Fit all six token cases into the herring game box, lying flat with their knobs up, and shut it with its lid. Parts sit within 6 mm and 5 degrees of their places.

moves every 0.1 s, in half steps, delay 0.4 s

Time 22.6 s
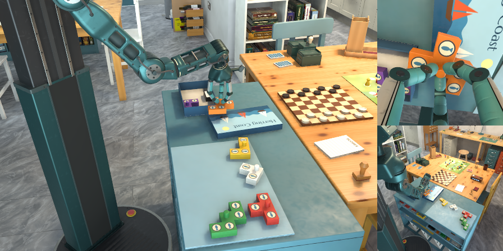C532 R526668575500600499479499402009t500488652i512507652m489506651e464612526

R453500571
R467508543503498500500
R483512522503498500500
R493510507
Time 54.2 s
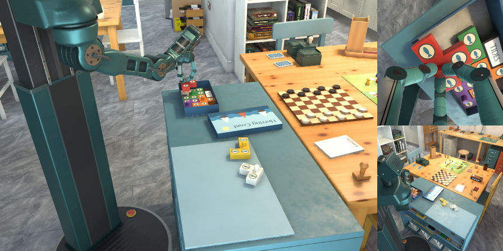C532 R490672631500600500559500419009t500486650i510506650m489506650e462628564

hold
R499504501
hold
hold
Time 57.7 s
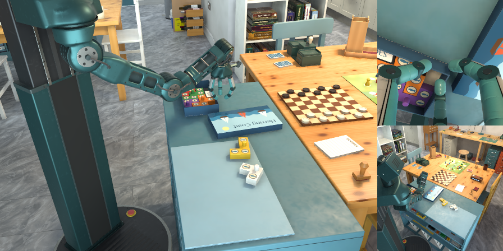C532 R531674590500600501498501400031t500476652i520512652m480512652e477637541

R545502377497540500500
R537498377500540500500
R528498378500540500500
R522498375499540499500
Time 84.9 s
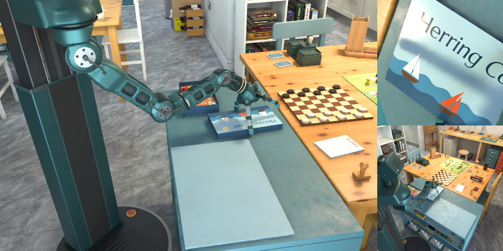C532 R562686564532595507407533481148t500402644i589551641m411551641e470651528

Rt500516505i470483512
Rm529483512
Rt500504501
hold
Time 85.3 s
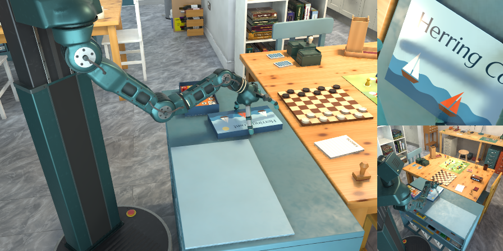C532 R562686564532595506407532481148t500410647i587550642m413550641e470651528

hold
hold
hold
hold
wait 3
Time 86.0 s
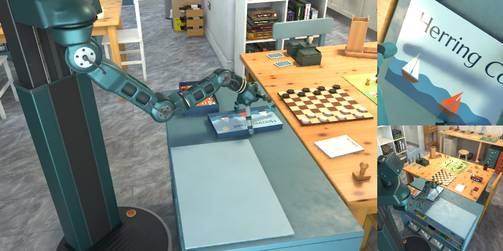C532 R562686564532595506407532481148t500423651i586550642m413550641e470651528

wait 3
R501500501
R501498501
R501492501
R503484500
R501476499
R500468497
R500458500
R503448500
R502442491500510500500
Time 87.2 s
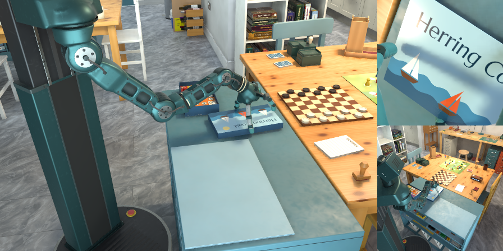C532 R563685564532595507407533481148t500423651i586550642m413550641e470651529

R503440479500524500500
R501446463499540501500
R496456451500554503500
R488468447500560500500
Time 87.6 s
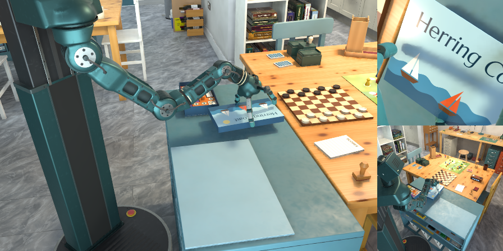C532 R563676564532594507408533481148t500423651i586550642m413550641e472649529

R483478447500560500500
R474482451500560500500
R469484454499560501500
R463484457500560500500
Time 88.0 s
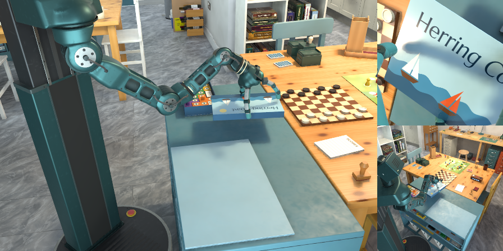C532 R563665556532595498406532507148t500423651i586550642m413550641e475645532

R462482461500560497500
R472480475505556491500
R484480491512552484500
R503482508521546476500
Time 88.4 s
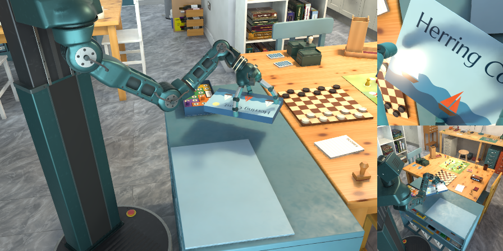C532 R558661545529595485418533547148t500423651i586550642m413550642e475643534

R518484522528538469500
R529486528532532464500
R533484535534530461500
R535482539537528464500
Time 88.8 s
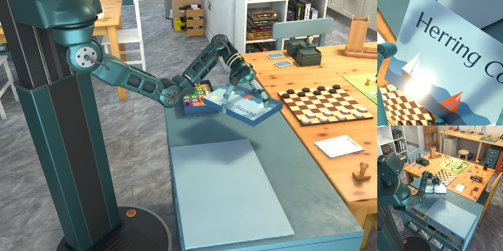C532 R552657539528593478447534578148t500423651i586550642m414550642e476641537

R534480540540526466500m529483512
R529482542543524469500
R525484544545524470500
R521486545548526476500
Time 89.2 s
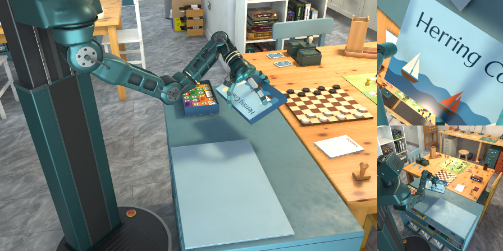C532 R558653546548587490478523595148t500423651i586550642m414550642e477639538

R516488549550524480500
R508494555553522485500
R502498561555522492500
R494502564557522499500
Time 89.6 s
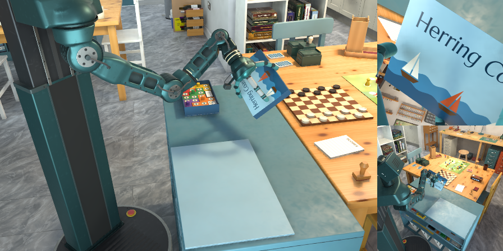C532 R565649555567574504499495600148t500423651i586550642m414550642e477637540

R486504567555520504500
R475508571554518511500
R468510573554516518500
R461510575552514522500
